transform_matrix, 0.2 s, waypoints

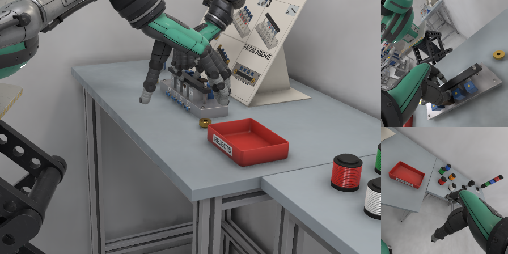R 410 -170 187, 0 0 -100, 99 17 0, 96, tips 15 -12 123, 21 106 124, 4 106 125, -13 107 122, -28 104 102. L 423 340 70, -2 -1 -100, 91 42 -3, 12, tips 15 -28 123, 16 -66 125, 7 -44 73, -10 -40 65, -22 -39 59. Camera 410 -1021 466, 1 93 -36, 100 -1 2
right matrix: -0.170 0.985 0.001 0.410 0.985 0.170 0.003 -0.170 0.002 0.002 -1.000 0.187; gripper: 0.096; thumb: 0.015 -0.012 0.123; index: 0.021 0.106 0.124; middle: 0.004 0.106 0.125; ring: -0.013 0.107 0.122; little: -0.028 0.104 0.102
left matrix: -0.416 0.909 -0.023 0.423 0.910 0.415 -0.012 0.340 -0.001 -0.026 -1.000 0.070; gripper: 0.012; thumb: 0.015 -0.028 0.123; index: 0.016 -0.066 0.125; middle: 0.007 -0.044 0.073; ring: -0.010 -0.040 0.065; little: -0.022 -0.039 0.059

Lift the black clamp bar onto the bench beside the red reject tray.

right matrix: -0.170 0.985 0.001 0.410 0.985 0.170 0.002 -0.170 0.002 0.002 -1.000 0.187
left matrix: -0.416 0.909 -0.023 0.422 0.909 0.416 -0.012 0.340 -0.001 -0.026 -1.000 0.066; gripper: 0.003; thumb: 0.015 -0.031 0.123; index: 0.016 -0.062 0.124; middle: 0.006 -0.044 0.073; little: -0.021 -0.039 0.059
